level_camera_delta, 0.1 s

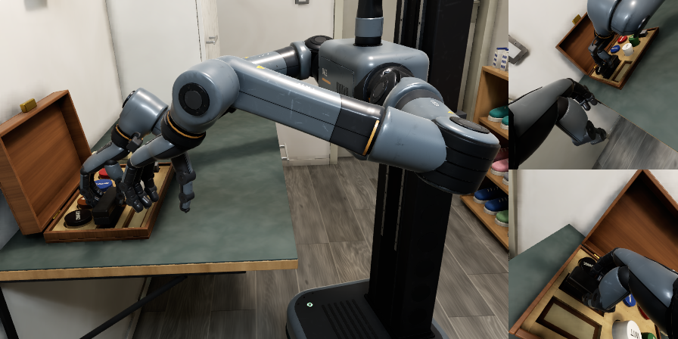R -339 437 834, 0 100 0, -100 0 -1, 31, tips 17 23 123, 26 70 125, 6 70 124, -15 70 121. L -160 338 637, 0 100 0, 91 0 -41, 50, tips 17 -13 124, 27 -80 125, 6 -80 125, -16 -80 121. Base. Camera 1296, -2 41 91, 100 4 0

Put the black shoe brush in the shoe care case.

R502505500500500500485t501516496i499491498m500496499r500498500 L500500500500500500501t500500500i500499500r500500500
